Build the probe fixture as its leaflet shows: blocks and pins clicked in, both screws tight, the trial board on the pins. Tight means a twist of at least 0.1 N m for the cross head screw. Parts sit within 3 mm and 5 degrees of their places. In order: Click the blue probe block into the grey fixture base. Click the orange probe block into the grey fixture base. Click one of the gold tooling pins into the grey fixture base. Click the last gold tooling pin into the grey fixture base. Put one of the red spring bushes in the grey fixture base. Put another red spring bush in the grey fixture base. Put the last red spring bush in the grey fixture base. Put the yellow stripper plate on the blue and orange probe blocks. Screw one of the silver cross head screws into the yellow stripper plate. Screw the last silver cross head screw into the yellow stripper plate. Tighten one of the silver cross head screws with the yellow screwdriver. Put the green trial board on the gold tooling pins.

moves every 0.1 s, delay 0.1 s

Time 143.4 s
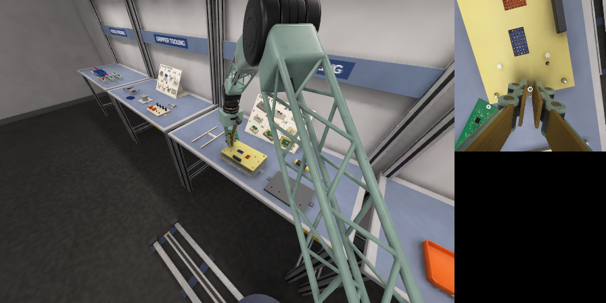C542 R502661443500600499409500458009e522508349

hold
R500501501500497500500
R500501500500483500500
R500501500500468500500
R500501499500460501500
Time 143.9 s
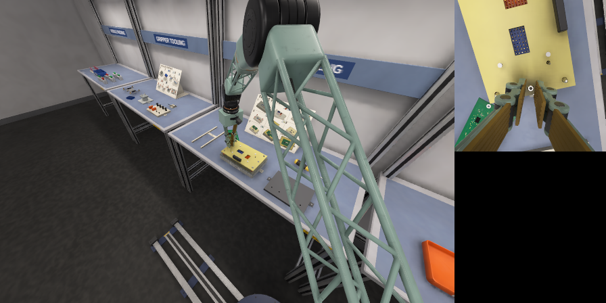C542 R502661444500600499415500447017e522509349

R500501499500458501500
R500500500500458500500
R499500500500458500500
R499501500500458500500
R500501500500458500500
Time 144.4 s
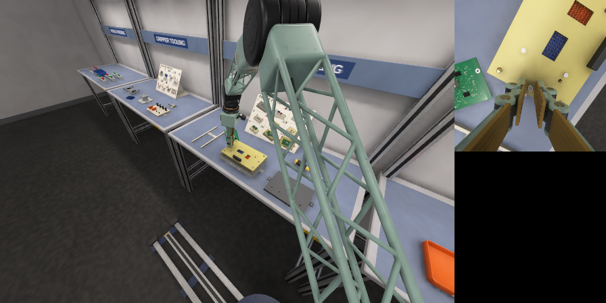C542 R502661443500600499475499403017e522508349

R500500500500458500500
R501500500500459500500
R501500500500459500500
R500500500500458500500
R500500500500458500500
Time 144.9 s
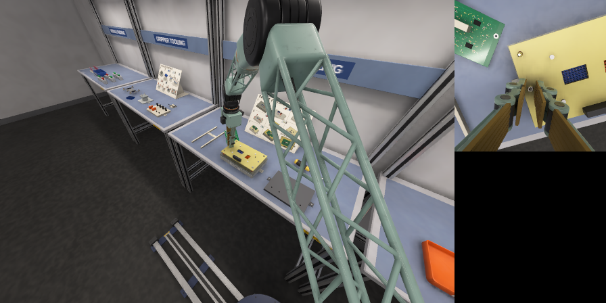C542 R502661443500600500548500412017e522508349

R499500500500459500500
R499500500500459500500
R500500500500458500500
R500500500500458500500
R500500500500459500500
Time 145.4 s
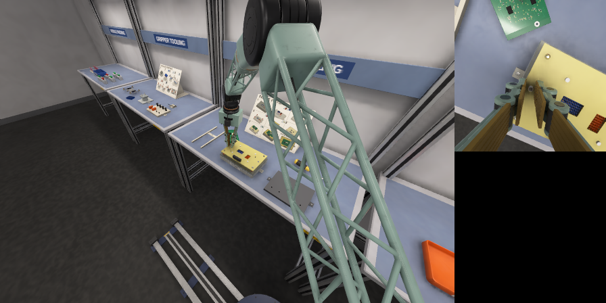C542 R502661443501600500595500469017e522508349

R500501500500459500500
R500501500500458500500
R500501500500458500500
R500501500500459500500
R500500500500459500500
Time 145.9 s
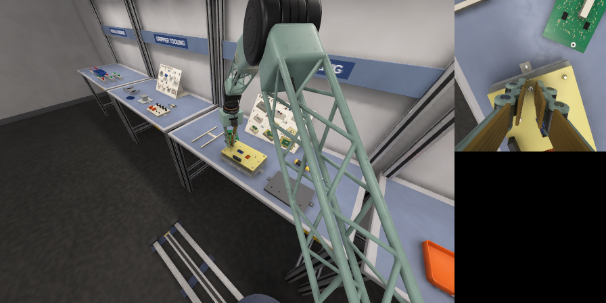C542 R502661443500600500590500543017e522508349

R500500500500458500500
R500500500500458500500
R500501500500459500500
R500500500500459500500
R500500500500458500500
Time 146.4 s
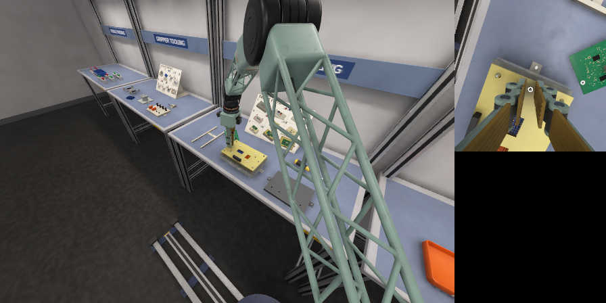C542 R502661443500600500537500593017e522508349

R500500500500458500500
R500501500500458500500
R500501500500459500500
R500500500500459500500
R500500500500459500500
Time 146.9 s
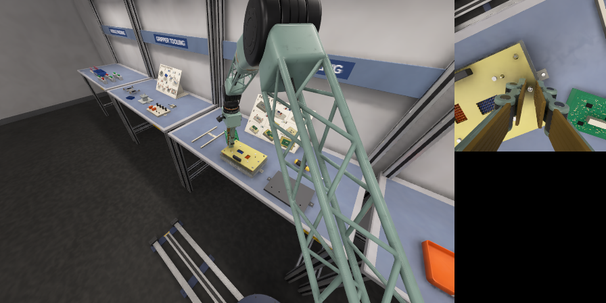C542 R502661443500600500463500593017e522508349

R500500500500458500500
R500500500500458500500
R500501500500459500500
R500501500500459500500
R500501500500458500500
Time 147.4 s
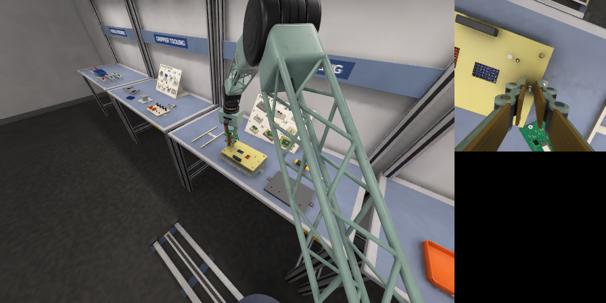C542 R502661443500600500409500542017e522508349

R500501500500461500484
R500501500500475500500
hold
R499500500
hold
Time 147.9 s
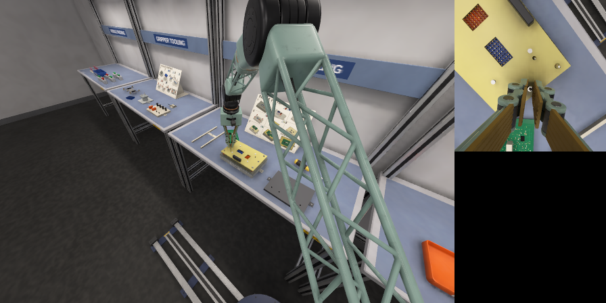C542 R502661443500600500400500498009e522508349

hold
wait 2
R500500500500517500500
R500500500500534500500
R500500500500542500500
R500500500500541500500
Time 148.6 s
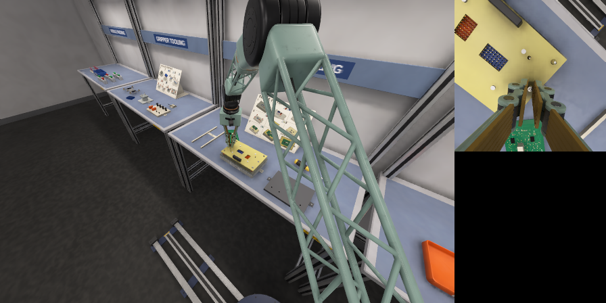C542 R502661443500600500402500521009e522508349

R500500499500541500500
R500500499500542500500
R500500499500542500500
R500500499500542500500
R500500499500542500500
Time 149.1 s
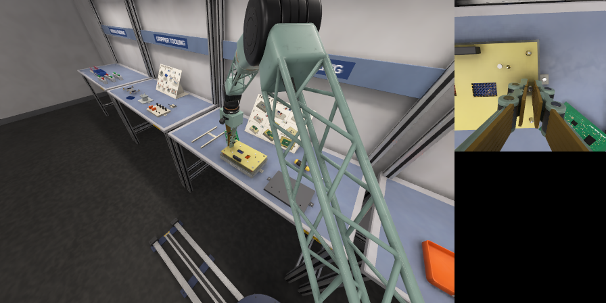C542 R502661443500600500443499582009e522508349

R500500499500542500500
R500500499500542500500
R500500499500542500500
R500500499500543500500
R500500499500542500500
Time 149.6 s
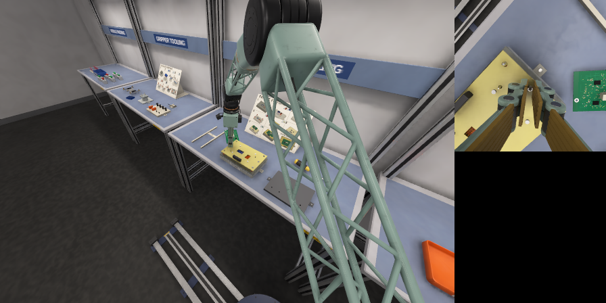C542 R502661443500600501515499599009e522508348

R500500499500542500500
R500500499500542500500
R500500499500543499500
R499500499500542500500
R499500499500542500500
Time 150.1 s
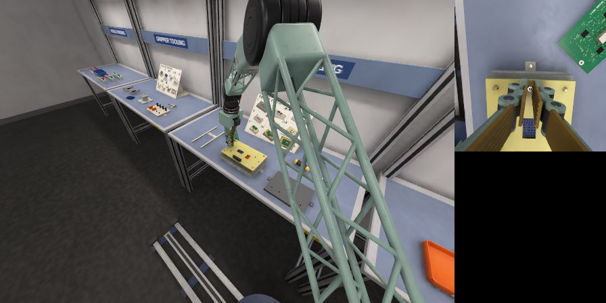C542 R502661443501600500578499562009e522508349

R499500499500542500500
R500500499500543500500
R499500499500543500500
R499500499499542500500
R499500499500542500500
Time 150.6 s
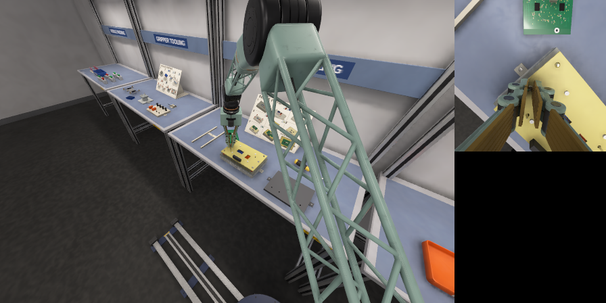C542 R502661443501600500600499491009e522508348

R499500499500542500500
R499500499500542500500
R499500499500542500500
R499500499499542500500
R499500499500542500500
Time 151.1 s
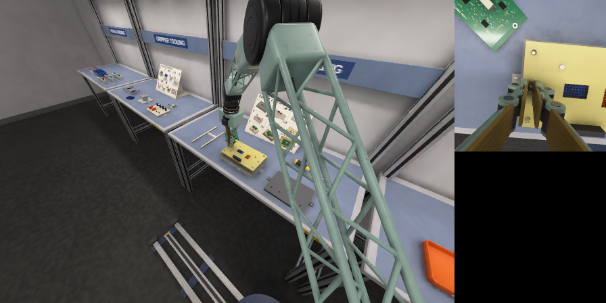C542 R502661443501600500567499425009e522508349

R499500499500543500500
R499500499500543500500
R499500499500542500500
R499500499500542500500
R499500500500542500500
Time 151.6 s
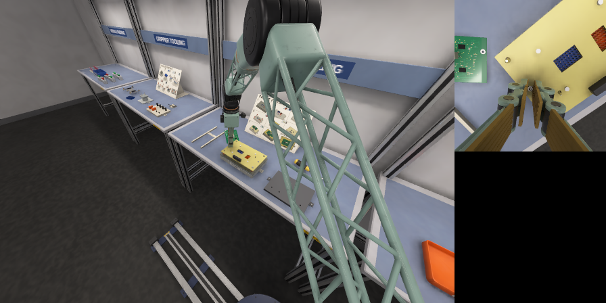C542 R502661443500600500497500400009e522508348

R499500500500543500500
R499500500500543500500
R499500500500542500500
R499500500500542500500
R499500500500539500514
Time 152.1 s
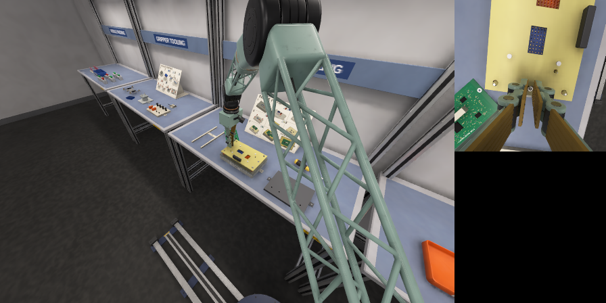C542 R502661443500600500429500429009e522508349

R499500500500526500507
hold
hold
R500500500500497500500
R501500500500483500500
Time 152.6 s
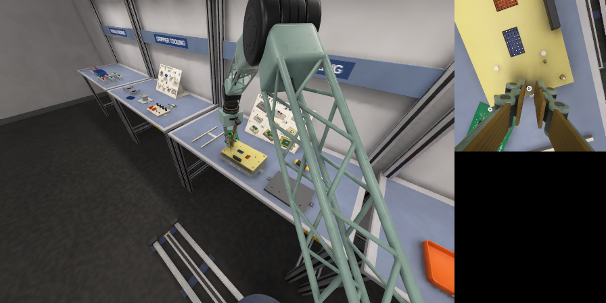C542 R502661443500600500408500460017e522508349

R500500500500468500500
R500500500500459500500
R500500500500458500500
R500500500500458500500
R500500500500458500500
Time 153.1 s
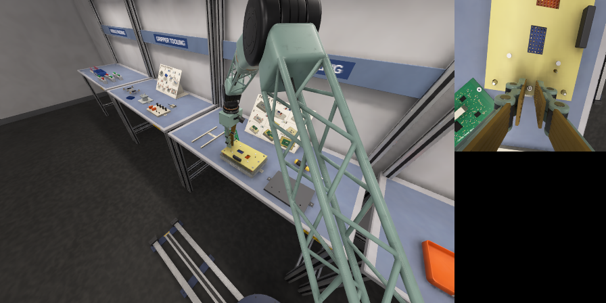C542 R502661443500600500441500419017e522508349

R500500500499458500500
R500500500499459500500
R500501500500459500500
R500501499500458500500
R500500499500458500500
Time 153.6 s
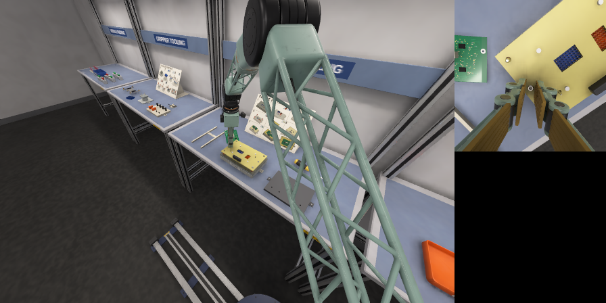C542 R502661443500600499513499401017e522508349

R500500500500459500500
R500500500500459500500
R500500501500458500500
R500500500500458500500
R500500500500459500500
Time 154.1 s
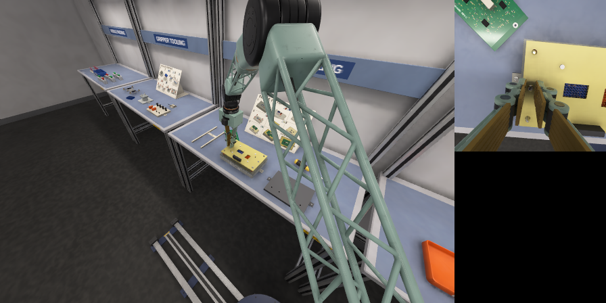C542 R502661443501600500578499437017e522508349

R500500500500459500500
R500500500500459500500
R500500500500458500500
R500500500500458500500
R500500500500458500500
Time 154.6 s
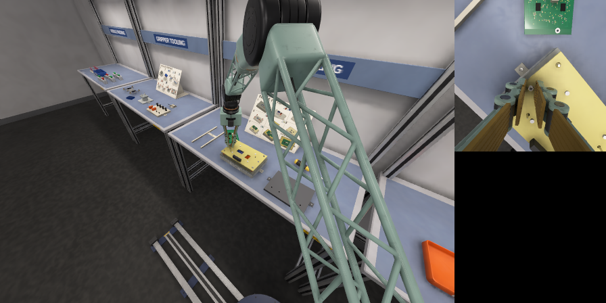C542 R502661443501600500600499507017e522508349

R500500500500459500500
R500500500500459500500
R500500500500459500500
R500500500500458500500
R500500500500458500500
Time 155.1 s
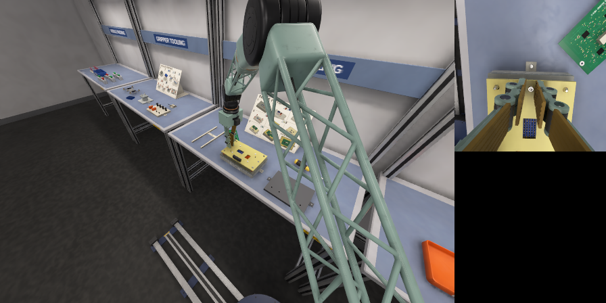C542 R502661443500600501568499574017e522508348

R500500500500459500500
R500500500500459500500
R500500500500458500500
R500500500500458500500
R500500500500459500500
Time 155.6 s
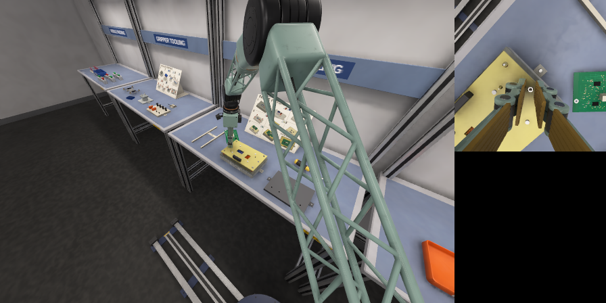C542 R502661443500600501498499600017e522508348

R500500500500459500500
R500500500500459500500
R500500500500458500500
R500500500500458500500
R500500500500459500500
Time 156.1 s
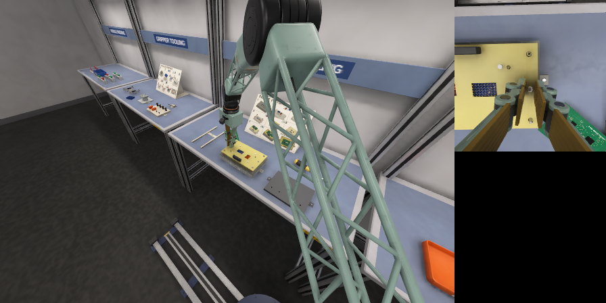C542 R502661443500600500430500572017e522508348

R500500500500459500500
R500500500500458500500
R500500500500461500483
R500500500500475500500
hold
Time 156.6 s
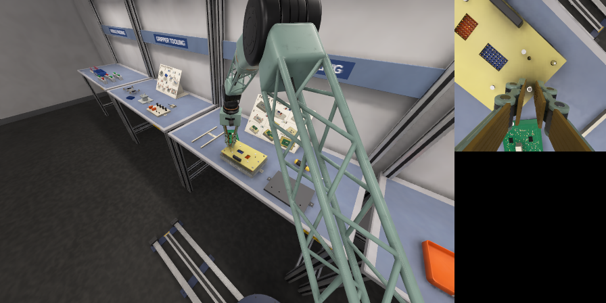C542 R502661443500600500400500506017e522508348

hold
hold
hold
hold
hold
R500500500500517500500
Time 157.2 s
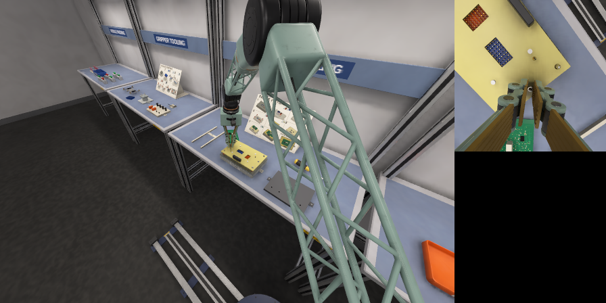C542 R502661443500600500400500497009e522508348

R500500500500534500500
R500500500500541500500
R500500500500541501500
R500500500500542501500
R500500500500542500500
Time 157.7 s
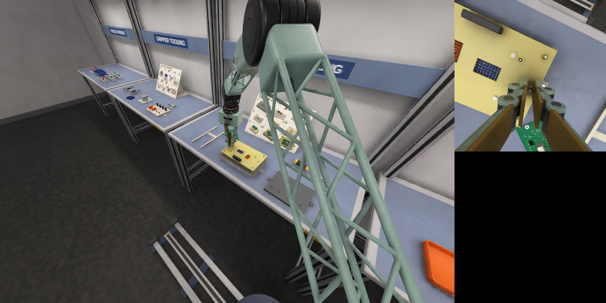C542 R502661443500600500413500549009e522508349

R500500500500541499500
R500500500500541499500
R500500500500542500500
R500500500500542500500
R501500500500541500500
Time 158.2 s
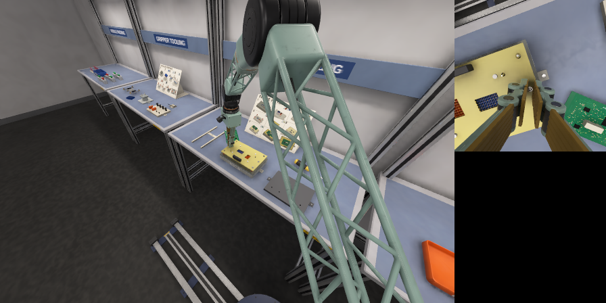C542 R502661443500600500470500595009e522509349

R501500499500541500500
R501500499500542500500
R500500499500542500500
R501500499500542500500
R501500499500541500500
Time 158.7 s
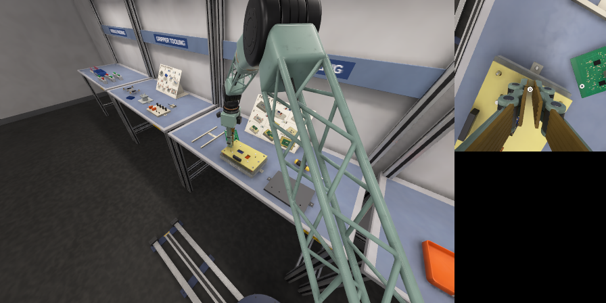C542 R502661443500600500544500590009e522508349

R501500499500541500500
R500500499499542499500
R500500498499542499500
R500500498500541500500
R501500498501541500500
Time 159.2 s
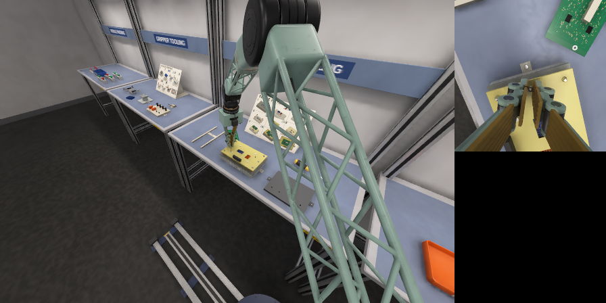C542 R502661443501600500594499535009e522509349

R500500498500542500500
R500500498498542500500
R500499498499541500500
R500499498499541500500
R500499498500542500500
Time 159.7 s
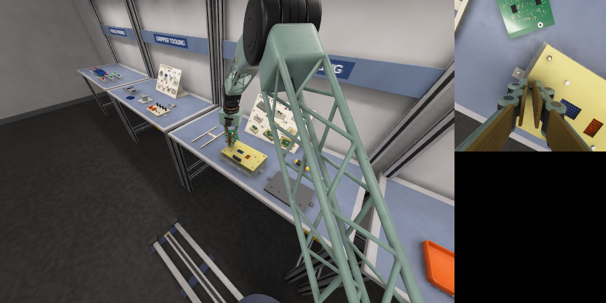C542 R502661443501600500592499462009e522508348

R500499498499542500500
R500499498500541500500
R500499498500541500500
R499499498500542500500
R499499499499542501500
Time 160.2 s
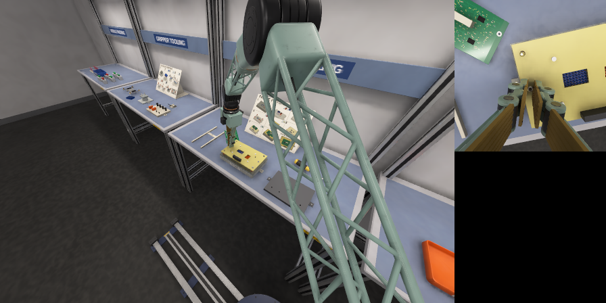C542 R502661443501600500541500409009e522508348

R499499499499541501500
R499499499500541500500
R499499499500542500500
R499499499500542500500
R499500499500541500500
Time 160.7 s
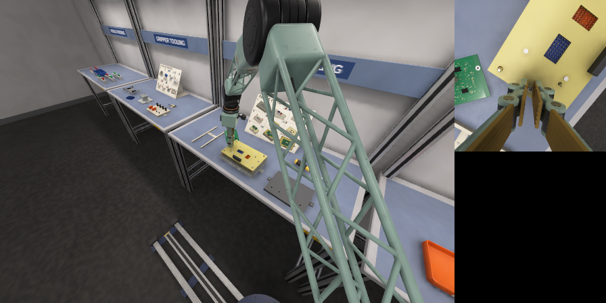C542 R502661443501600499467500406009e522508349

R499500499500541500500
R499499500500541500500
R499500500500539500514
R499499500500525500508
hold
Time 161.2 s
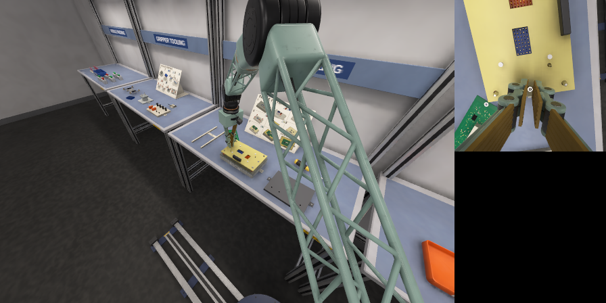C542 R502661443500600499412500453009e522508349

hold
R500501500500497500500
R500501500500483500500
R500500500500468500500
R500500500500459500500
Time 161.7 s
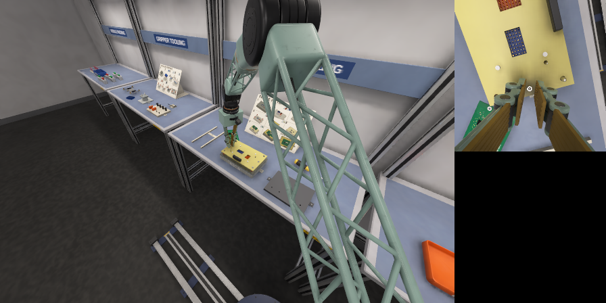C542 R502661443500600500412500452017e522508349

R500500500500458500500
R500500500500458500500
R500500500499458500500
R500500500499458500500
R500501500500459500500
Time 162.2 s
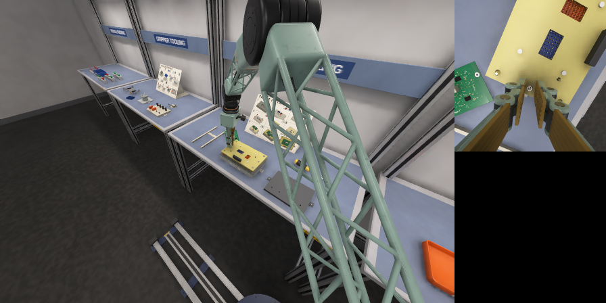C542 R502661443501600499468500405017e522508349

R500501500500459501500
R501500500500458500500
R501500500500458500500
R500500499500459500500
R500501500500459500500
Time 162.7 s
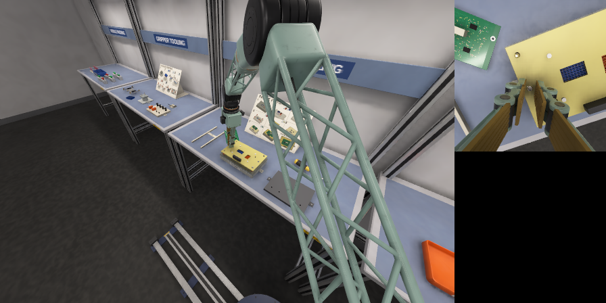C542 R502661443501600500542499409017e522508349

R500500500500458500500
R499500500499458500500
R500500500499459500500
R500501500500459500500
R500501499500458500500
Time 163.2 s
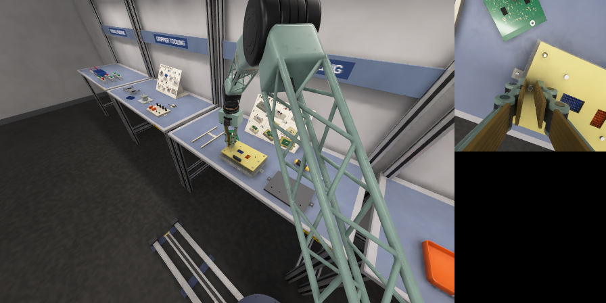C542 R502661443501600499593499463017e522508349

R500501500500458500500
R500501500500459500500
R500501499500459500500
R500501499500458500500
R500501500500458500500
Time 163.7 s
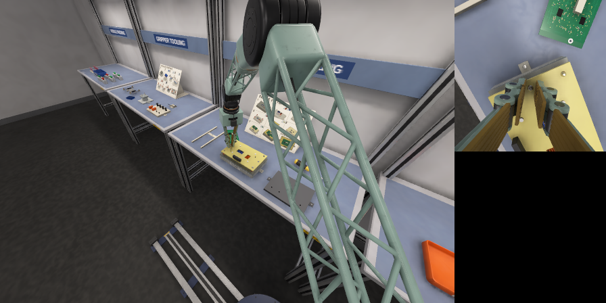C542 R502661442501600500593499536017e522508349

R500501500500459500500
R501501500500459500500
R500500500500458500500
R500500500500458500500
R500500501500458500500
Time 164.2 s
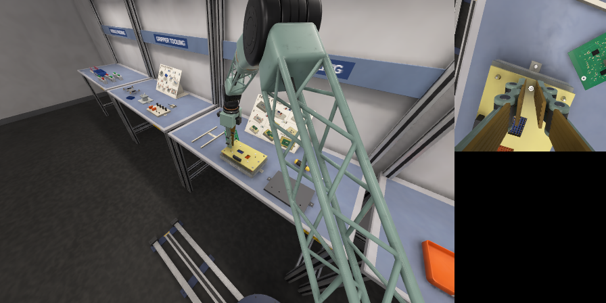C542 R502661442500600500543499590017e522508349

R500500500500459500500
R500500501500459500500
R500500500500458500500
R500500500500458500500
R500500500500459500500
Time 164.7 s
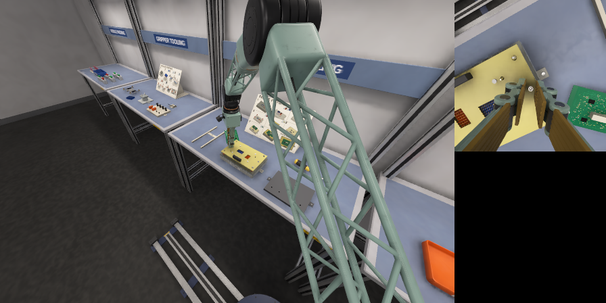C542 R502661443500600500469500595017e522508348

R500500500500459500500
R500500500500458500500
R500500500500458500500
R500500500500459500500
R500500500499459500500
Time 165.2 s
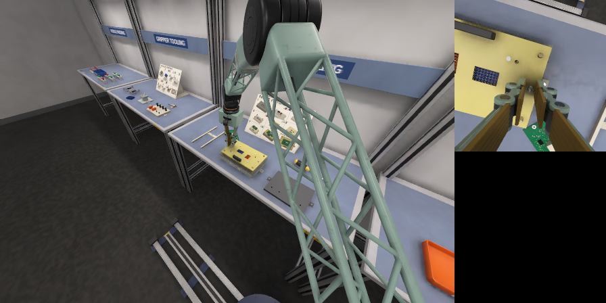C542 R502661443500600500412500548017e522508348

R500500500499461500483
R500501501500475500500
hold
R500500500500499500500
hold
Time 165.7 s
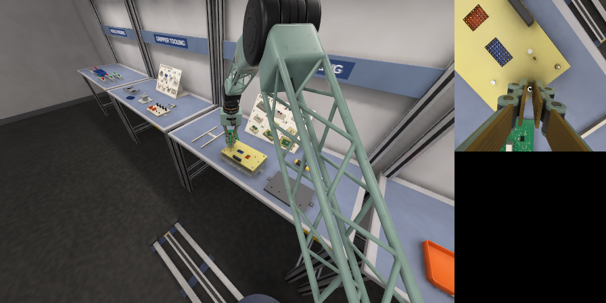C542 R502661443500600500400500497010e522508349

hold
hold
hold
R500500499500517500500
R500500499500534500500
R500500499500542500500
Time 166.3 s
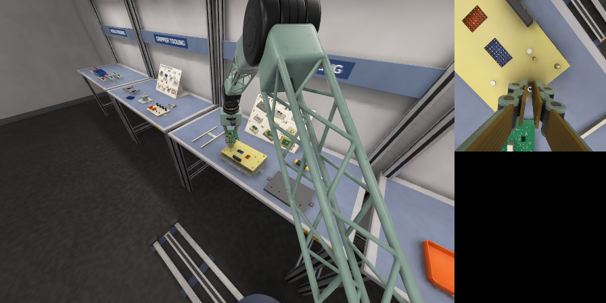C542 R502661443500600499400500506009e522508349

R500500499500542500500
R500500499500542500500
R500500499500542500500
R500500499500542500500
R500500499500542500500
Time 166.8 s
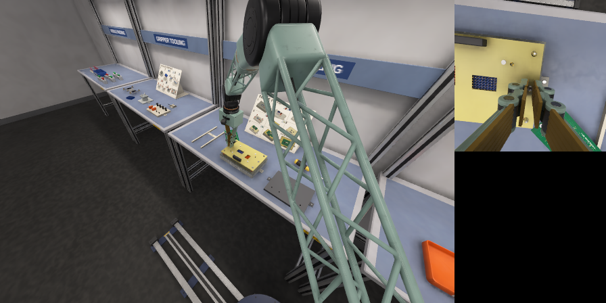C542 R502661443500600500431500573009e522508349

R500500499500542500500
R500500499500542500500
R500500499500542500500
R501500499500542500500
R501500499499542500500
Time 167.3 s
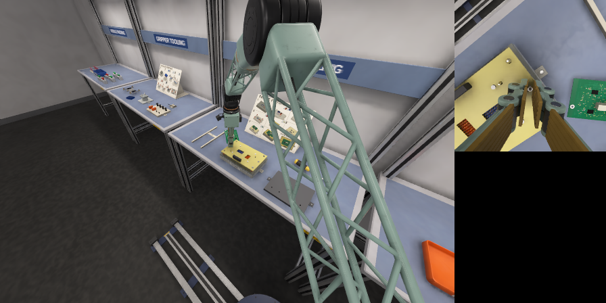C542 R502661443500600501500499600009e522508348

R500500499499542500500
R500500499500542500500
R500500499500542500500
R500500499500542500500
R500500499499542500500
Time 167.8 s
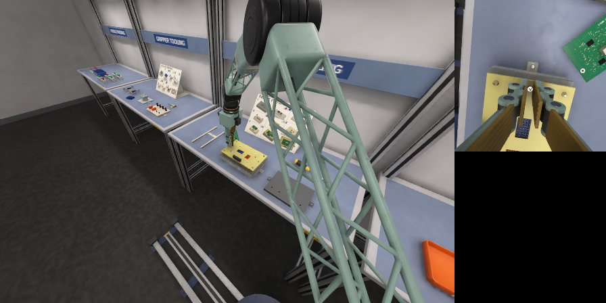C542 R502661443500600501569499573009e522508349

R500500499499542500500
R500500499499542500500
R500500498500542500500
R500500498500542500500
R500500498500542500500
